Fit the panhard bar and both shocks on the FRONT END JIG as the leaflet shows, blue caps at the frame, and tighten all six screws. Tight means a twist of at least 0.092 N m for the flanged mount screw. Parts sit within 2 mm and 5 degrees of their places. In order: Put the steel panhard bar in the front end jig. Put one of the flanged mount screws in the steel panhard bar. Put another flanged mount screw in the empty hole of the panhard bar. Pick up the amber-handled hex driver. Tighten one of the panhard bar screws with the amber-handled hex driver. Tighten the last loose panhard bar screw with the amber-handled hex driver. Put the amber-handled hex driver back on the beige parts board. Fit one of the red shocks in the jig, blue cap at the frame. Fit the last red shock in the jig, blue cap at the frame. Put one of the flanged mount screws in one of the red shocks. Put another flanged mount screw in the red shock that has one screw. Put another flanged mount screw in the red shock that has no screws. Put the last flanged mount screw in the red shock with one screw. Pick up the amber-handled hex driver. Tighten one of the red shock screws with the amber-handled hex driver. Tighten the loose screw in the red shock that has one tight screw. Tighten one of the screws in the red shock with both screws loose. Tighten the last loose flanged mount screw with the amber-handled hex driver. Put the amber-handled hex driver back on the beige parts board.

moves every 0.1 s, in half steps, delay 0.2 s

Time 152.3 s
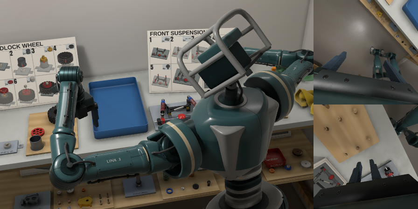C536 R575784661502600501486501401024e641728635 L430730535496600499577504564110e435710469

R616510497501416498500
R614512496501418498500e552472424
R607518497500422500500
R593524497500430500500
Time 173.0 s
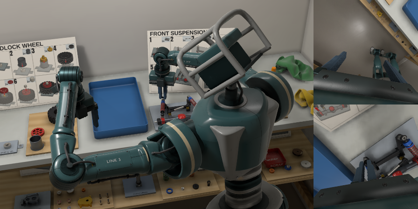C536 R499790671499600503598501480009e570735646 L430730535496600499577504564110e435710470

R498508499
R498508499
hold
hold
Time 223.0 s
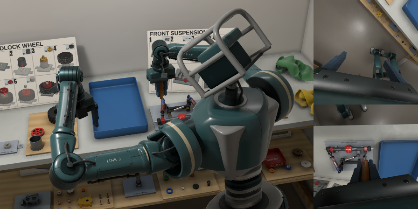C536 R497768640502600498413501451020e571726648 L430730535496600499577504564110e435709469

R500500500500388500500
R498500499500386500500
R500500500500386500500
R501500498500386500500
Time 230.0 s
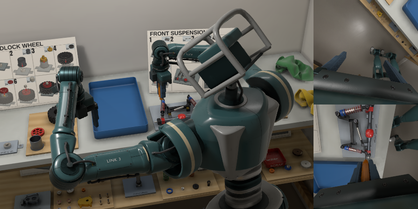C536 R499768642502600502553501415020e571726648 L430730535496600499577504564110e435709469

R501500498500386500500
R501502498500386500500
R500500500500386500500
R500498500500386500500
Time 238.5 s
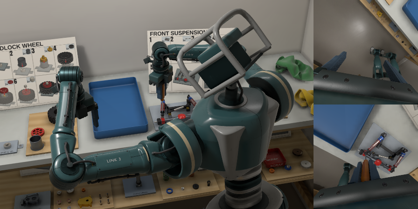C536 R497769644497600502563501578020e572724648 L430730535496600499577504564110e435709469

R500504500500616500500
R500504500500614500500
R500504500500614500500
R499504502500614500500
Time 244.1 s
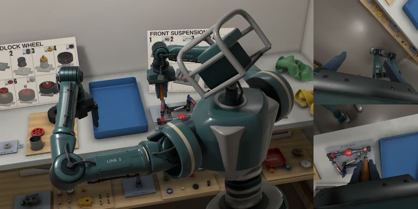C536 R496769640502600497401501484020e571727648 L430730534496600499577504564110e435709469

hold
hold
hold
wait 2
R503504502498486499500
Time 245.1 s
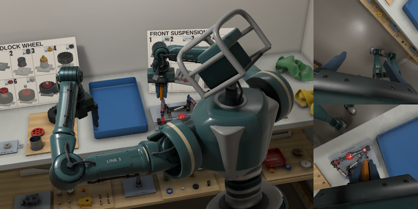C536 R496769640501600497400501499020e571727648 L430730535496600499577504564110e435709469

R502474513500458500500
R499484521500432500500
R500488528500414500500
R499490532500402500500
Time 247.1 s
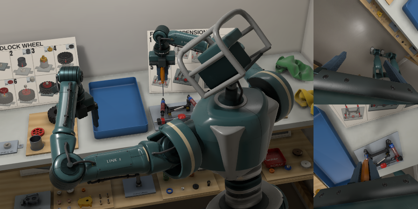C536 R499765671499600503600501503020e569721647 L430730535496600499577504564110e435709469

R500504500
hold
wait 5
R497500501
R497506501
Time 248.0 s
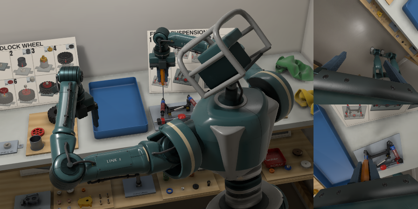C536 R499767671499600503600501505020e570722647 L430730535496600499577504564110e435709469

R500510500500508500500
R501508498500546500500
R502502501500590500500
R502502501500608500500
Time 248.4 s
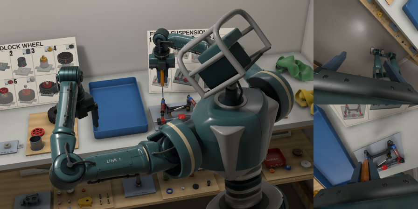C536 R499769671499600503600501497020e569723647 L430730535496600499577504564110e435709469

R500502500501612498500
R500502500501614498500
R500502500500614500500
R502502501500614500500
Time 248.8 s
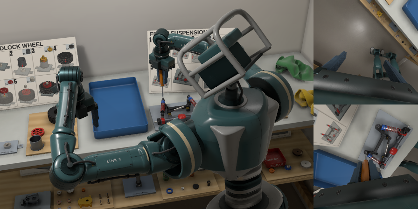C536 R500769670502600503567501426020e569723647 L430730535496600499577504564110e435709469

R500502500500612500500
R500502500500612500500
R500502500501612498500
R500500500501612498500
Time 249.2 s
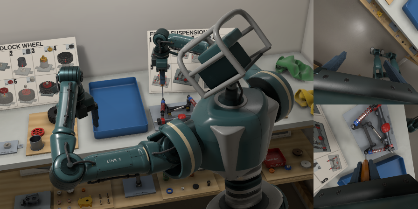C536 R500769668503600500488500401020e569724647 L430730535496600499577504564110e435709469

R502500501500612500500
R502500501500614500500
R500500500501614498500
R500500500501612498500
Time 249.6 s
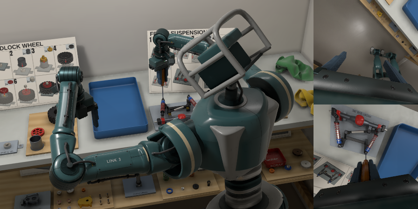C536 R498769667502600497417500444020e569725647 L430730535496600499577504564110e435709469

R500500500501612498500
R502500501501614498500
R502500501501614498500
R502500501501612498500
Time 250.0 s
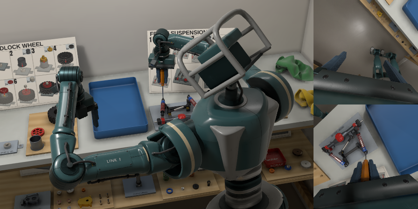C536 R497769668500600497403501526020e569725647 L430730535496600499577504564110e435709469

R502500501501612498500
R502500501501612498500
R500500500501606498500
R500494500501566498500
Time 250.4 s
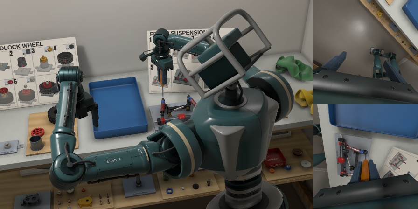C536 R496769670497600498456501590020e569726647 L430730535496600499577504564110e435709469

R501490498500516500500
R503488499500456500500
R503488499500408500500
R500496500500390500500
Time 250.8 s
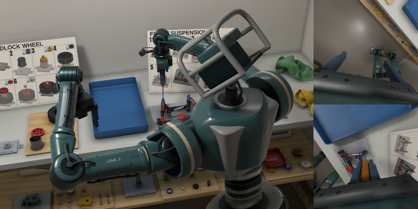C536 R496768670497600499489501599020e569727647 L430730535496600499577504564110e435709469

R497504501500386500500
R500502500500386500500
R500500500500386500500
R500498500500386500500
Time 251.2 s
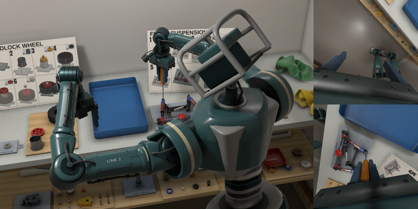C536 R496767669499600497419501559020e569725647 L430730535496600499577504564110e435709469

R500500500500386500500
R500500500500386500500
R500498500500386500500
R500498500500388500500
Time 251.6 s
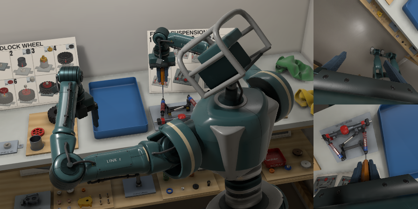C536 R497767668501600497401501487020e569724647 L430730535496600499577504564110e435709469

R500500500500386500500
R500500500500386500500
R500500500499386502500
R500500500499386502500
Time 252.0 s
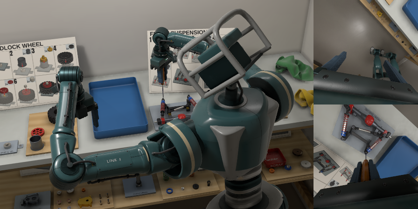C536 R499767668504600499455501411020e569723647 L430730535496600499577504564110e435709469

R502500501500386500500
R500500500500386500500
R500500500500386500500
R500500500500386500500
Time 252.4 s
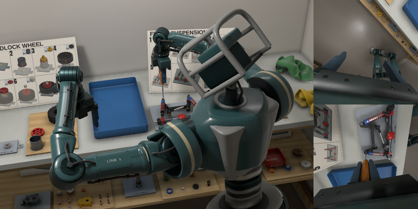C536 R500767669502600502538501408020e569723647 L430730535496600499577504564110e435709469

R500498500500386500500
R497500501500386500500
R497500501500386500500
R500500500500386500500
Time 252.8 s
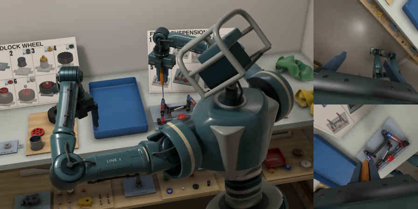C536 R500767671500600503595501469020e569722647 L430730535496600499577504564110e435709469

R500500500500386500500
R500500500500386500500
R500500500500394500500
R501500498500434500500
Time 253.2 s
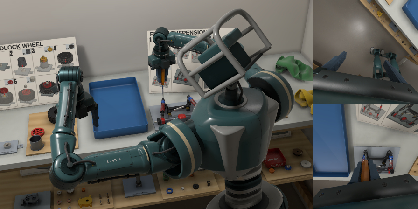C536 R498767672498600502590501543020e569721647 L430730535496600499577504564110e435709469

R501500498500478500500
R500500500
hold
hold
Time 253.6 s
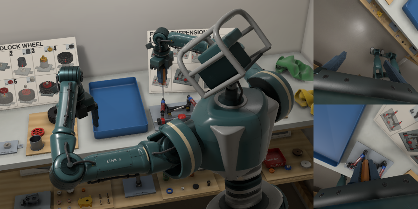C536 R497767671497600501558501582020e570721647 L430730535496600499577504564110e435709469

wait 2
R500506500
R497512501500506500500
R499510502500546500500
R500504500500592500500
R500502500500610500500
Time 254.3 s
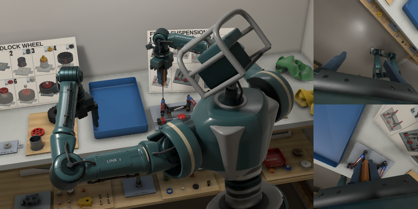C536 R497768671497600501558501581020e569722647 L430730535496600499577504564110e435709469

R500502500500612500500
R500502500500614500500
R500502500500614500500
R500502500500614500500
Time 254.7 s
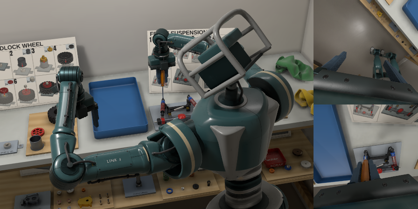C536 R499769671499600503598501518020e569722647 L430730535496600499577504564110e435709469

R500502500500614500500
R500502500500614500500
R500502500500614500500
R500502500500614500500
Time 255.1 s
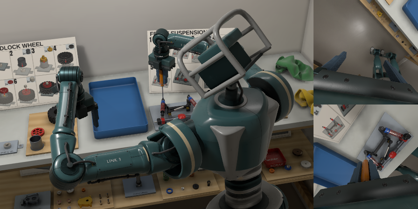C536 R500769670501600503577501436020e569723647 L430730535496600499577504564110e435709469

R500502500500614500500
R500502500500614500500
R499502502500614500500
R499502502500614500500
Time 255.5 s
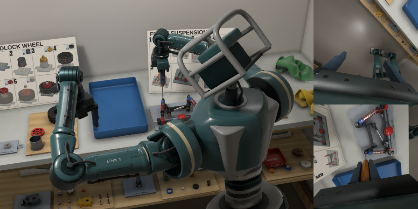C536 R500769669503600501502501400020e569723647 L430730535496600499577504564110e435709469

R500502500500614500500
R500502500503614499500
R500502500501612498500
R501502503500614500500
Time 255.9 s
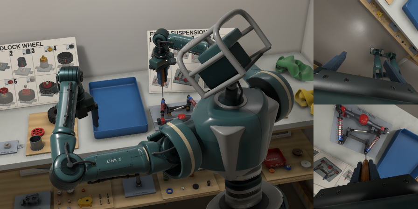C536 R499769668503600498432500426020e569724647 L430730534496600499577504564110e435709469

R502502501500614500500
R500502500500614500500
R500502500501614498500
R500502500501614498500
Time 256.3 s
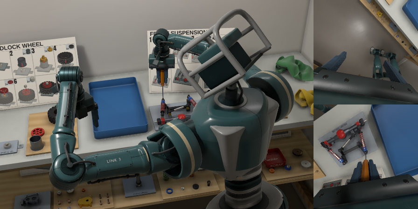C536 R497769668500600497401501514020e569725647 L430730534496600499577504564110e435709469

R502502501500614500500e496514500
R502502501500614500500
R500500500500606500500
R500494500500564500500
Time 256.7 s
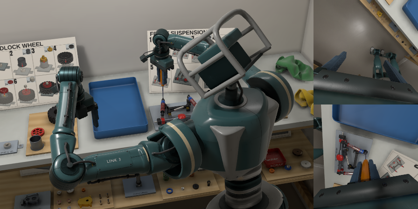C536 R496769669498600498447501585020e569727647 L430730534496600499577504564110e435709469

R500490500500514500500
R500488500500456500500
R500490500500410500500
R500498500501390498500
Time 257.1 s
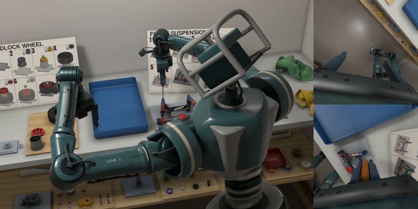C536 R496769670497600499493501600020e569727647 L430730535496600499577504564110e435709469

R500500500500386500500
R500500500500386500500
R502500501500388500500
R500500500500386500500
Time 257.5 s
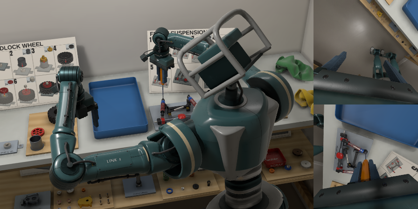C536 R496767669499600497425501567020e568726647 L430730535496600499577504564110e435709469

R500500500500386500500
R500500500500386500500
R500500500500386500500
R499500502500386500500
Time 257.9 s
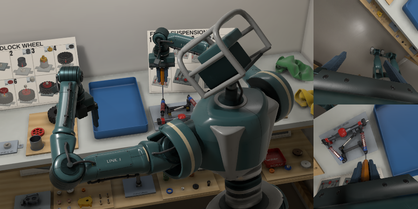C536 R497767668502600497401501487020e569725647 L430730535496600499577504564110e435709469

R499500502500386500500
R500500500500386500500
R501500498499386502500
R500500500499386502500
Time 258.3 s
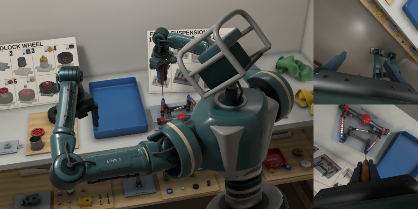C536 R499768668503600499445501416020e569724647 L430730535496600499577504564110e435709469

R500500500500386500500
R500500500500386500500
R498498499500386500500
R500498500500386500500
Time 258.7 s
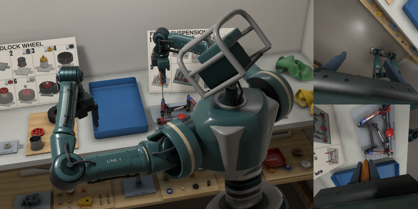C536 R500768669502600501518501402020e569723647 L430730535496600499577504564110e435709469

R500500500500386500500
R500500500500386500500
R500500500500386500500
R500498500500386500500
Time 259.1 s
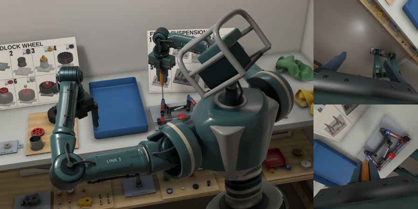C536 R500767671501600503587501450020e569722647 L430730535496600499577504564110e435709469

R500498500500386500500
R500500500500386500500
R500502500500394500500
R500500500500434500500
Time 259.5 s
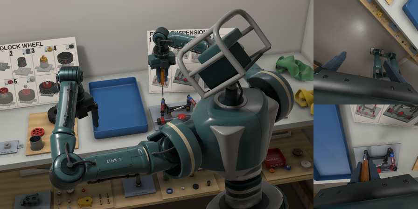C536 R498767672498600502594501533020e569722647 L430730535496600499577504564110e435709469

R500500500500476500500
hold
hold
hold
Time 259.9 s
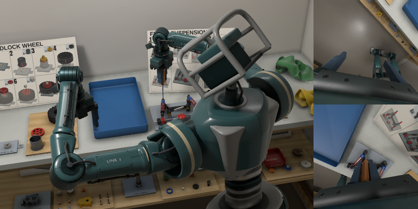C536 R497767671497600501558501582020e569721647 L430730535496600499577504564110e435709469

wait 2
R499506497
R499512497500506500500
R500510500500546500500
R499508502500592500500
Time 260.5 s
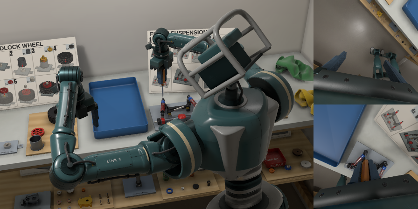C536 R497768671497600501558501581020e569722647 L430730535496600499577504564110e435709469

R499508502500612500500
R499508502500614500500
R500508500500614500500
R502508501500616500500
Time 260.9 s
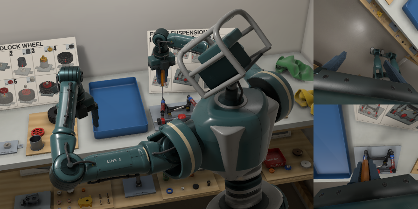C536 R498768671498600503596501529020e569722647 L430730534496600499577504564110e435709469

R502508501500616500500
R501508503498616499500
R502508501498616499500
R500508500500616500500
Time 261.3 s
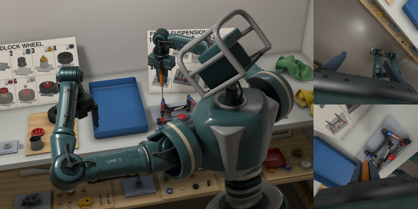C536 R500768670501600504584501446020e569723647 L430730534496600499577504564110e435709469

R500508500500616500500
R500508500500616500500
R501508498500614500500
R501508498500614500500
